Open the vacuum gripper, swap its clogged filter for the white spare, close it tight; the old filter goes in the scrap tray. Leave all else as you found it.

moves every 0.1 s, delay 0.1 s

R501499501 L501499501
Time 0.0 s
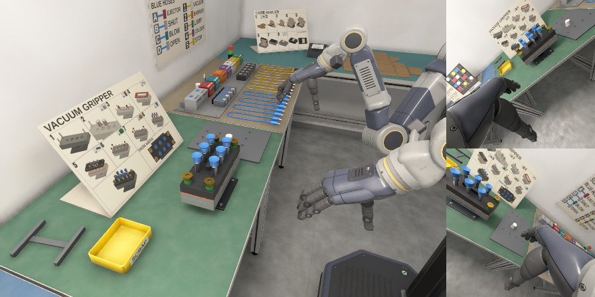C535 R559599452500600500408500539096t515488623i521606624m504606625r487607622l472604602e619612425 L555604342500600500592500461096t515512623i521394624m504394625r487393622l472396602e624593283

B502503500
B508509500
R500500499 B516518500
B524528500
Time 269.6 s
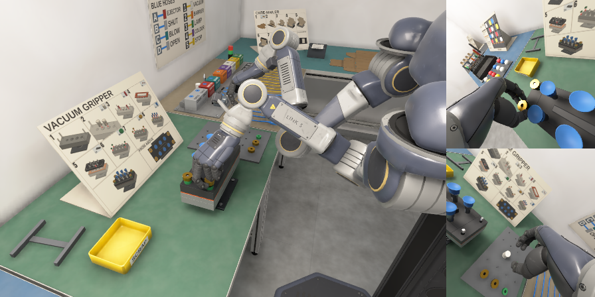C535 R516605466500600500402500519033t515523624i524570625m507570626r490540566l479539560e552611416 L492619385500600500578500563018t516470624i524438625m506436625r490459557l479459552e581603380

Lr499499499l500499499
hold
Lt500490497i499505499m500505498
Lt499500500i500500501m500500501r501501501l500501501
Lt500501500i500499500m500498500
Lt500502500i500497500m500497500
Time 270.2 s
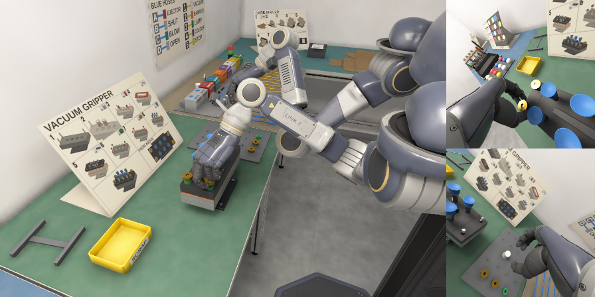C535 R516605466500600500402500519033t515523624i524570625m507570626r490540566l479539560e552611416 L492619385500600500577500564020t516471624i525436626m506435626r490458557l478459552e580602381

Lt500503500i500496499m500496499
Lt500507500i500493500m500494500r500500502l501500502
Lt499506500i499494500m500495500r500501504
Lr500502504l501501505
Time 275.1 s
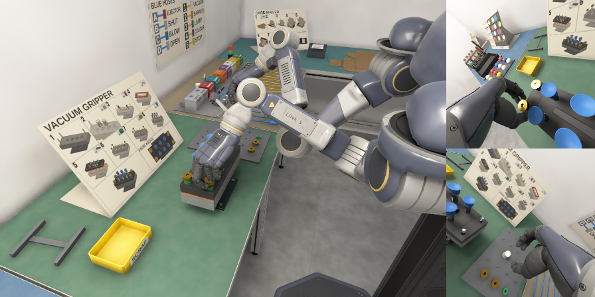C535 R517605466500600500402499519033t515523624i524570625m507570626r490540566l479539560e552611416 L492618385500600500577500564024t515473624i525434625m506433625r490458556l478459551e581601382

Li499496500l501502505
Ll500501503
Lr500500502l500500502
L501500499500512500500r500500502l500500502
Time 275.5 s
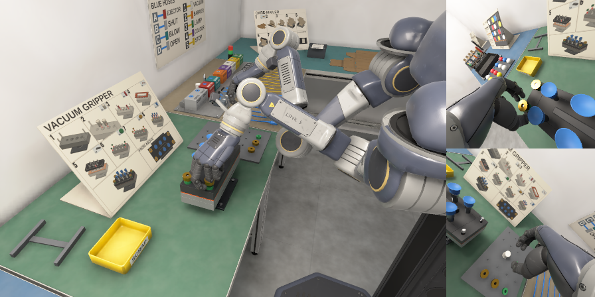C535 R516605466500600500402500519033t515523624i524570625m507570626r490540566l479539560e552611416 L492619385500600500577500564035t515478624i524429625m506428626r490459562l479461555e581601382

L501500499500533499500r500500502
L500500499501546500500r500500502l500500502
L500499498501550500500r500500502
L501499498500551500500l501500502
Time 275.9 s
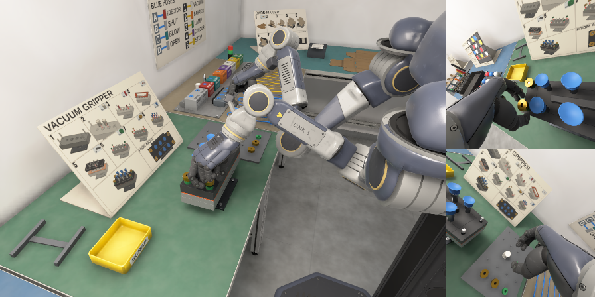C535 R517605466500600500402500519033t515523624i524570625m507570626r490540566l479539560e552611416 L492619385501600500596499527035t515478624i524428625m506428626r490459564l478461558e584605378

L500499499500551501500e483505501
L500500499501551501500l500500501
L501500499501551500500
L501499499500540500500
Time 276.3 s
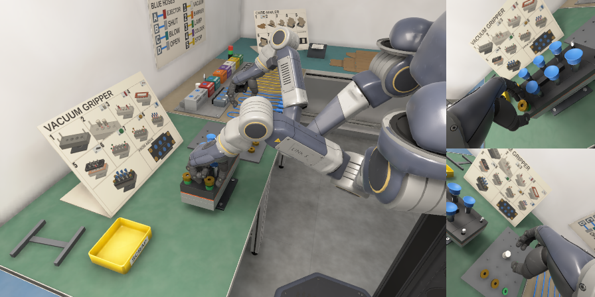C535 R516605466500600500402499519033t515523624i524570625m507570626r490540566l479539560e552611416 L492619385500600500587500451035t515478624i524428625m506428626r490459566l479461559e577608377

L500499499500519500500
hold
L502500499
hold
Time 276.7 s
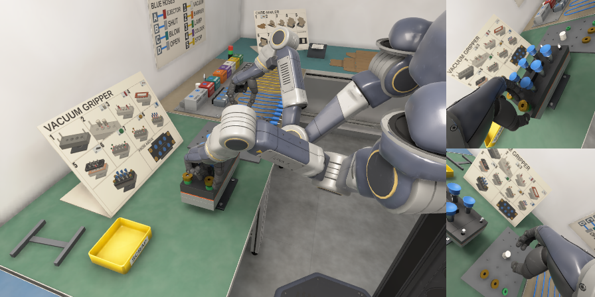C535 R516605466500600500402500519033t515523624i524570625m507570626r490540566l479539560e552611416 L492618385499600499564500423035t515478624i524428625m506428626r490459566l478461560e568608378

hold
hold
L500500499
hold
